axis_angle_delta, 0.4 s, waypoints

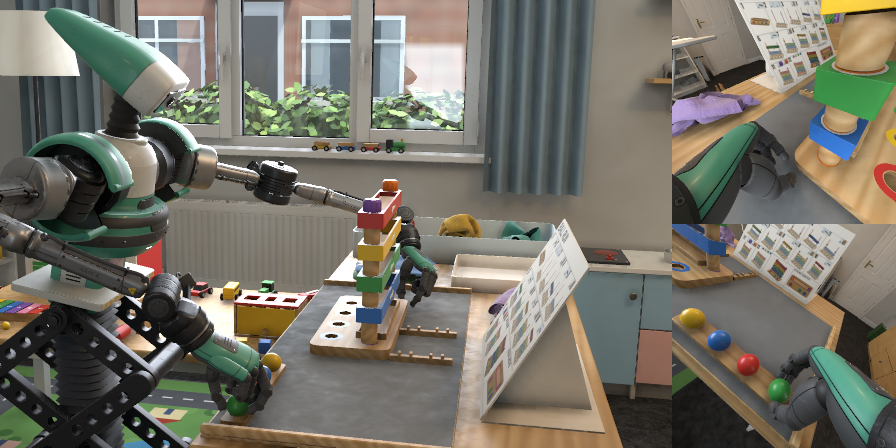R 407 -391 35, -4 21 -98, 99 17 0, 30, tips 15 23 124, 24 68 125, 6 68 125, -10 43 56, -22 42 51. L 632 282 24, -26 -42 -87, -84 53 -1, 8, tips 15 -30 124, 16 -63 125, 6 -44 75, -10 -40 66, -22 -39 60. Base. Camera 731 -1541 549, -14 97 -19, 99 15 1

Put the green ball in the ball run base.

right gripper: 1.6; thumb: 0.1 0.9 -0.2; index: -0.1 -0.5 -0.1; middle: 0.0 -0.4 -0.1; ring: 0.0 0.0 0.0; little: 0.0 0.0 0.0
left position: -0.7 -1.1 0.0; gripper: 0.8; thumb: 0.0 0.0 0.0; index: 0.0 0.0 0.0; middle: 0.0 0.0 0.0; ring: 0.0 0.0 -0.1; little: 0.1 0.0 -0.1
base: 0.0 0.0 0.0
